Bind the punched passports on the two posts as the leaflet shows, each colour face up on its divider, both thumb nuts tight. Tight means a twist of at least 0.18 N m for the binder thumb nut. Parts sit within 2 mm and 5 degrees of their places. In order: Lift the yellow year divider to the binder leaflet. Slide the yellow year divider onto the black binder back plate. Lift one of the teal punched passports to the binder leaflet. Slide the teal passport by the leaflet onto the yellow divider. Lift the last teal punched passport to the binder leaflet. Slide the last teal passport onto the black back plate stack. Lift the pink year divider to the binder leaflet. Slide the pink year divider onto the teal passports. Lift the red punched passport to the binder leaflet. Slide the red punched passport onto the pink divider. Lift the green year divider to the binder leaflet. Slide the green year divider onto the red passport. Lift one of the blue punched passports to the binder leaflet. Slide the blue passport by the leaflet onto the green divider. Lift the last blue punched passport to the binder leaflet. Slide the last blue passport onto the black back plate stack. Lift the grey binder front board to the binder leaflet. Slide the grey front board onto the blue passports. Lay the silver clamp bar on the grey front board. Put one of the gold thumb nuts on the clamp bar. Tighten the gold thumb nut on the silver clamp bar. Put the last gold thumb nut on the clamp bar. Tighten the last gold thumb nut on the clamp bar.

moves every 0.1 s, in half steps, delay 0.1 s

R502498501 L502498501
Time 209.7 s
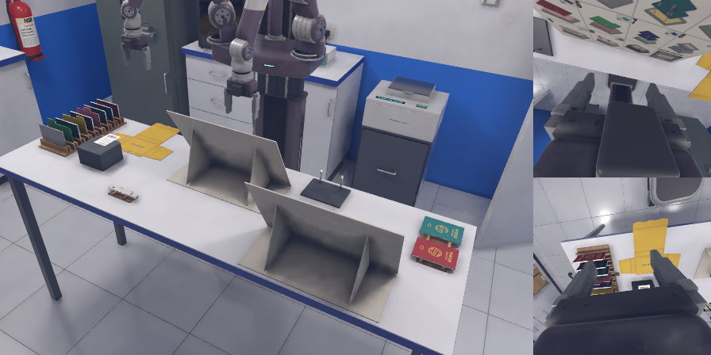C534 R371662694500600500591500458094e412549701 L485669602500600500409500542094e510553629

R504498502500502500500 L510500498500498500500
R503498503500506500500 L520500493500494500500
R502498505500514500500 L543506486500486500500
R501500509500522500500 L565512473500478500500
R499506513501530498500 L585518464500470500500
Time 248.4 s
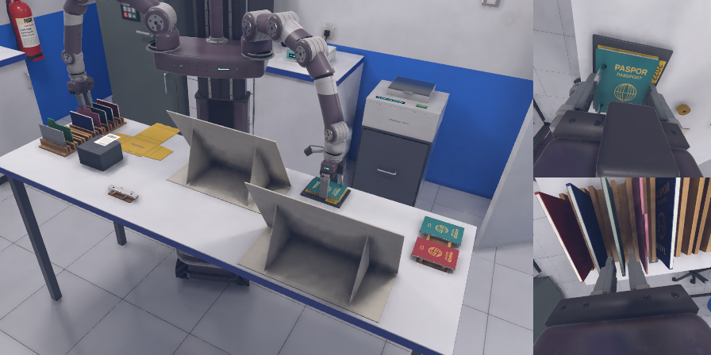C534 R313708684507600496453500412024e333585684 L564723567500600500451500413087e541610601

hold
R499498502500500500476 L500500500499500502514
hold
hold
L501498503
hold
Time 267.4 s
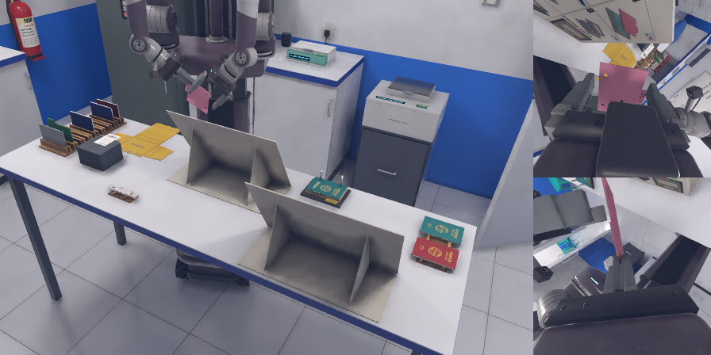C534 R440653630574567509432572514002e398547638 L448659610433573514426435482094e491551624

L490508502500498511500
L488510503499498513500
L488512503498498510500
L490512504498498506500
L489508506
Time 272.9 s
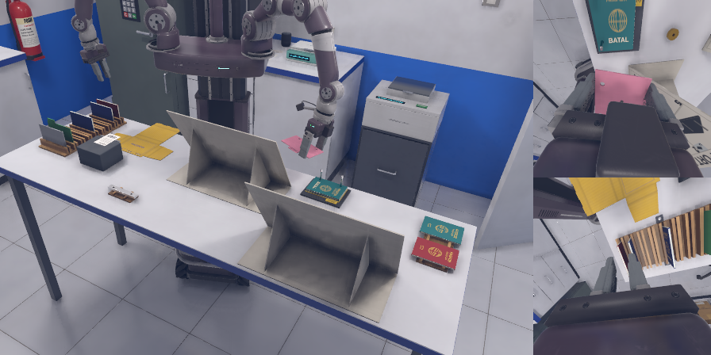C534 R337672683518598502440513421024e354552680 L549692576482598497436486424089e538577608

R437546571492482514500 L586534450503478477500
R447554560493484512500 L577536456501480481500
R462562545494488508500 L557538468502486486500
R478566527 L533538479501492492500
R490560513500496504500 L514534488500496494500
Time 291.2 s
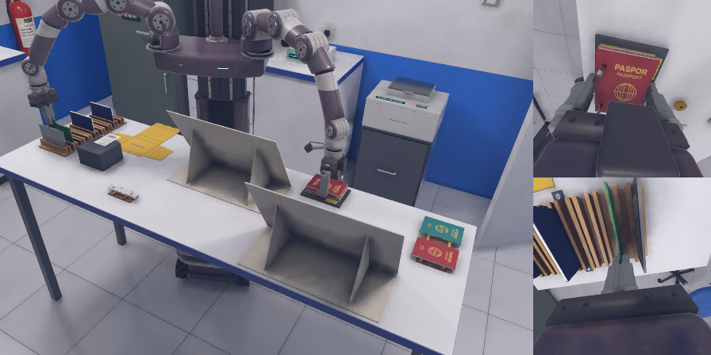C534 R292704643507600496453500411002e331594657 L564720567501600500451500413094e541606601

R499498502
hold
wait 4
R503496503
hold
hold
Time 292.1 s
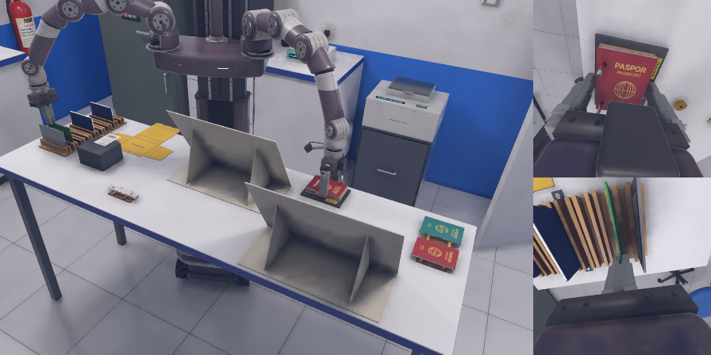C534 R292704643507600496453500411002e331593657 L564720567501600500451500413094e541606601

hold
R502488501 L502494501
R502476501 L502484501
R502456501 L501464503
R502436501 L498446506499502502500
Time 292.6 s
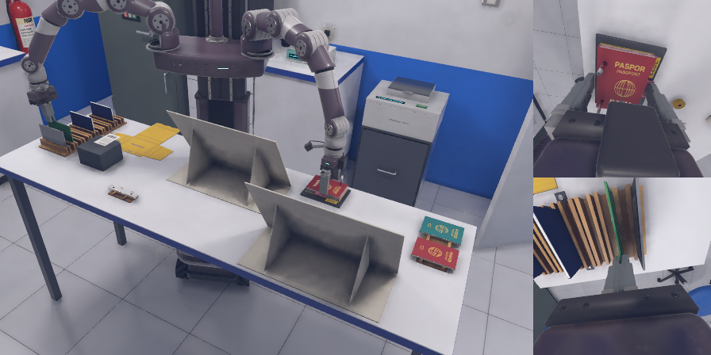C534 R292701643507600496453500411002e331591657 L564717567501600500451500413094e541604601

R501414503 L484432513500506506500
R504402502 L466428525498510510500
R514402502502502496500 L444436540496514514500
R529410503502506494500 L429446550497520518500
R557428504506510492500 L418452556498524521500
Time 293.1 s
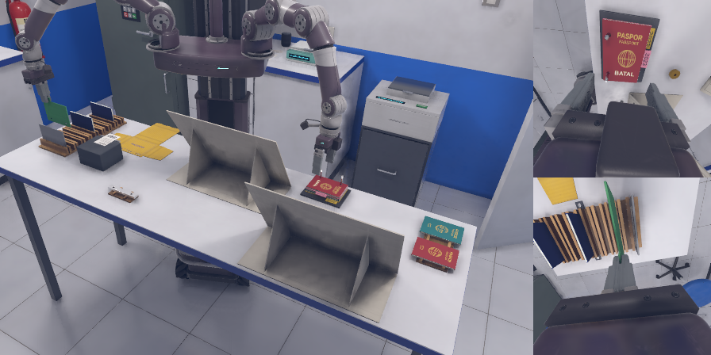C534 R294678643507600496452500412002e336574658 L555701573494600497444494417094e539586604

R583444504509514489500 L414452559497524523500
R601458503512518488500 L413454561496524524500
R610464503513520486500 L413454561494526524500
R613466504513522486500 L412454560494526524500
R615466505513522484500 L412454559497524523500
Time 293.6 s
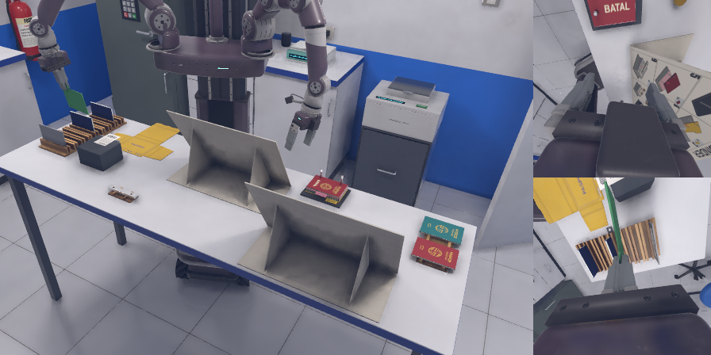C534 R317666643516599503440512421002e349558657 L533689588475597496430479432094e534570611

R617466506513522484500 L414458555498522521500
R615466505513520486500 L417462548496522520500
R615466505513520486500 L424464537497518518500
R617466506513522484500 L427466530497516516500
R616466503513522484500 L426466527498516514500
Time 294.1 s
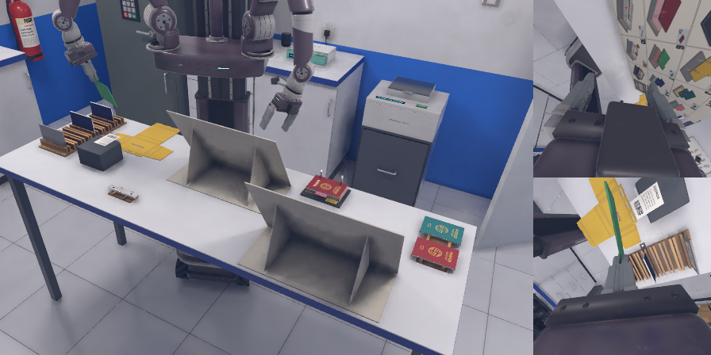C534 R346657645527596511429528435002e364546657 L511679599460591499423465447094e526560617

R613468500513522484500 L426468525498516514500
R613476493513524484500 L429468524498514514500
R614484487514526482500 L429466524498514514500
R615492479515528480500 L427466524496514514500
R615496475515528480500 L427466524496514514500
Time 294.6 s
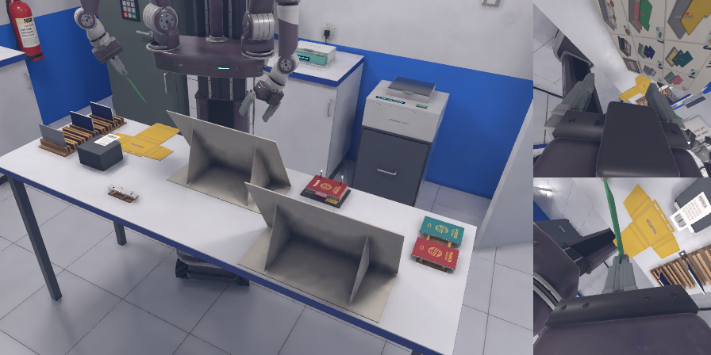C534 R376651643542589515422544456002e377540656 L492670605450586503421455458094e516554621

R615498475514528482500 L427466524498514514500
R615498475514530482500 L427466524498516514500
R615498475515530480500 L429466524496514514500
R615500475515530480500 L431466525496514516500
R616500473515530480500 L429466524497514516500
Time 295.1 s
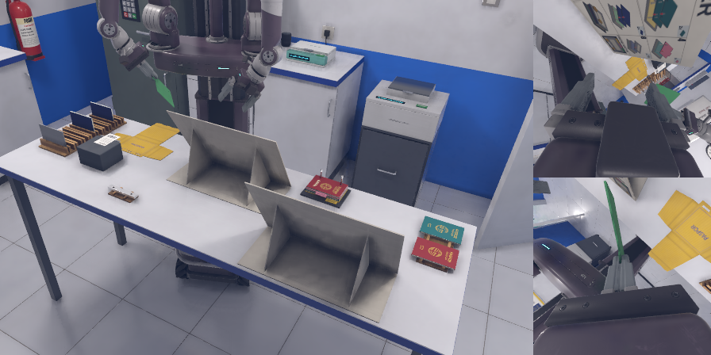C534 R406651636558580516422560484002e385540649 L474662611442581507421446470094e505549625

R614498472515530480500 L428466526498514514500
R607498473514528482500 L429468524496514514500
R595498475513526484500 L432474523497514512500
R571498482509520489500 L439488522498510510500
R546498489504514491500 L449500518499508508500
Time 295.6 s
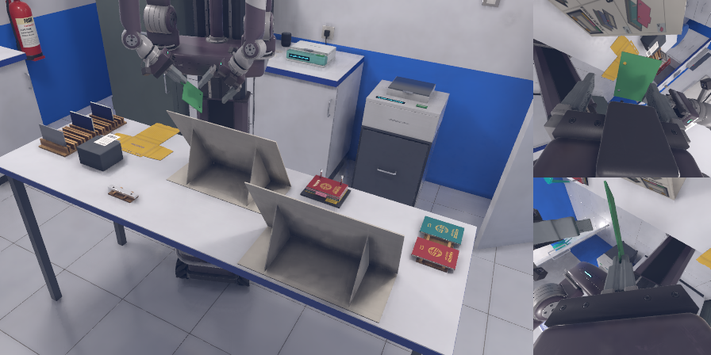C534 R433651630571569511430571510002e394544640 L455655616435575513424438481094e496546630

R521498496 L465508511500504506500
R507498499 L478510506
hold
L497502501
hold
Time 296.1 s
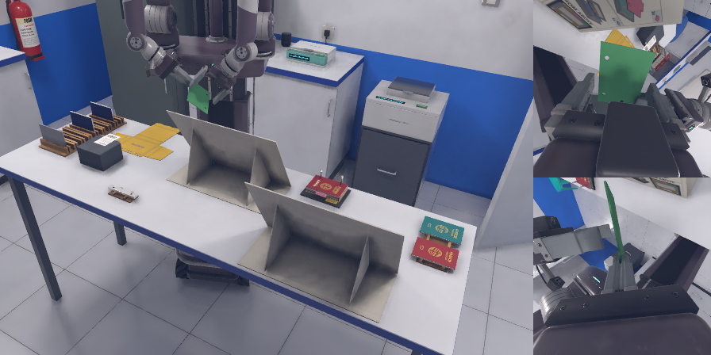C534 R437651628574567508433572514002e397545639 L448657618433573514426435483094e491548630

hold
hold
L497502501498500504500
L495504502499498508500
L491510501500498511500
L489512500499498513500
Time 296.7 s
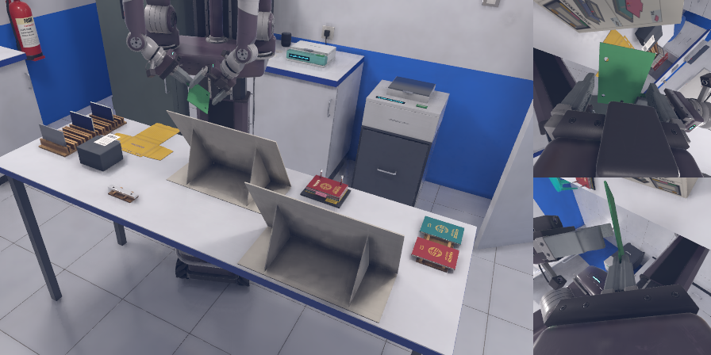C534 R437651629574567508433572514002e397545639 L448657618431571514428433483094e491550629

L488514502498498510500
L488512503
L490508504
L490502502499500497500
L495502502500500494500
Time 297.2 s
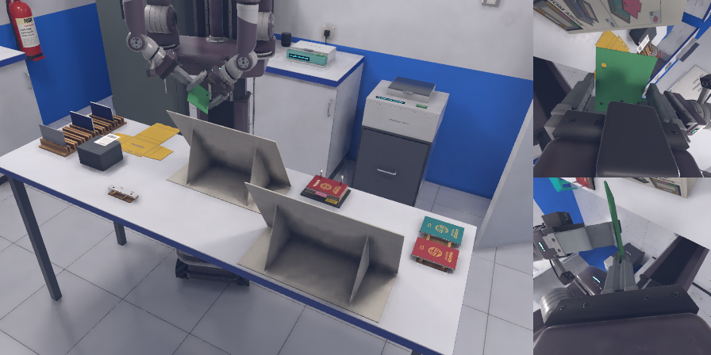C534 R438651628574567509433572514002e397545639 L445661618426566512433428483094e490555625

L497502503499500491500
L499502502499502491500
L499500502499502491500
L499502502500502494500
hold
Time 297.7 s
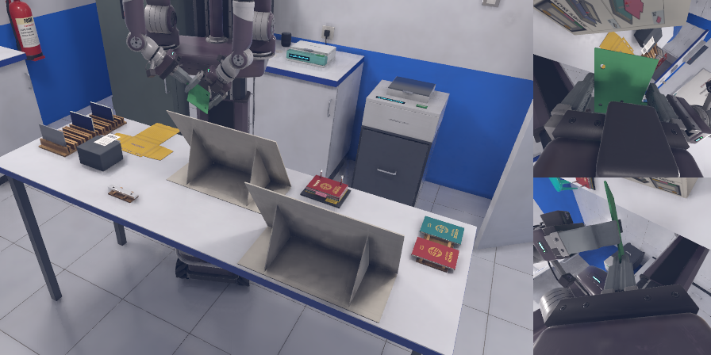C534 R438651629574567509433572514002e397545639 L444662618431571513427433483094e488553627

L502500501
hold
L501498503498500499484
hold
L499498502500500500500
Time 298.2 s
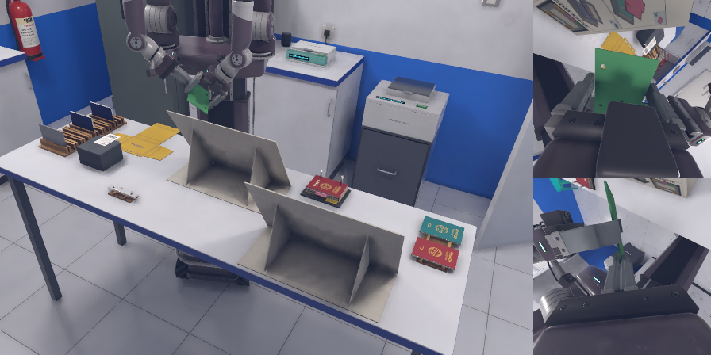C534 R438651628574567509433572514002e397545639 L444662618432573513426434484089e488553627

hold
hold
hold
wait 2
R501500503500500500522
hold
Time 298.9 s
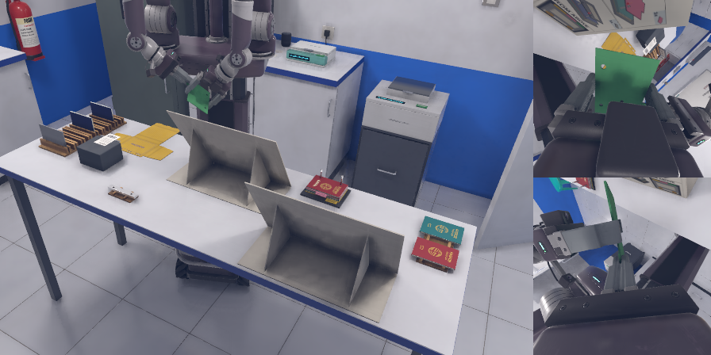C534 R437651629574567508433572514002e397545639 L444662618432573513426434484089e488553627

hold
hold
R497494501
R491488501
R475482503500498500500
R456474506498496504500
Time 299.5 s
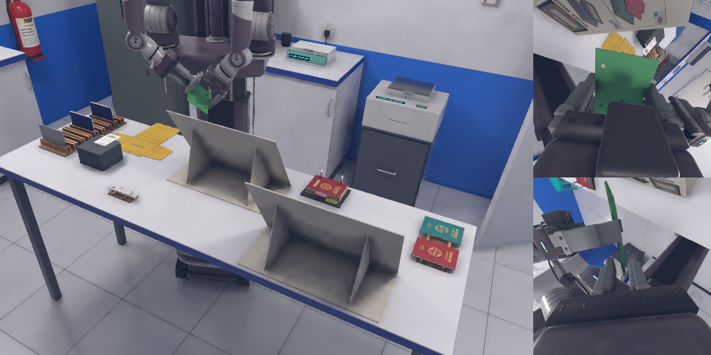C534 R437650628574567508433572514024e396545640 L444662618432572513426434483089e487553627

R435476510495490507500 L508500501
R419486518490482509500 L519504497501496498500
R407498526486476513500 L539510490500492494500
R398506531484472517500 L564518481503488488500
R393508533485470520500 L585522477504486486500
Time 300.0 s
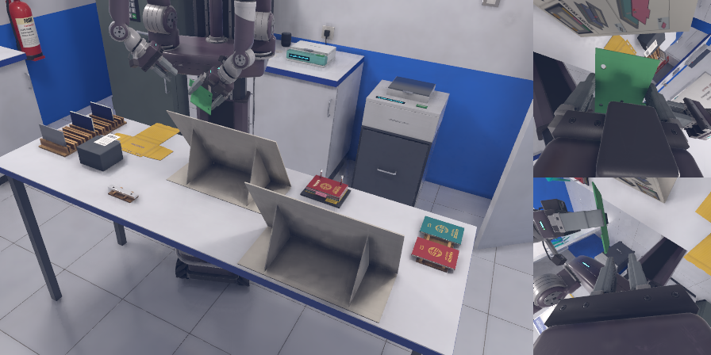C534 R419646631569572511428569501024e389540647 L448663617433573512426436481089e490553626

R394508531485470520500 L596526473504484484500
R394510531485470520500 L601526471505482483500
R394510531483470519500 L602528469503482482500
R392508530483468519500 L603528467503482482500
R391508532485468520500 L602526469503482482500
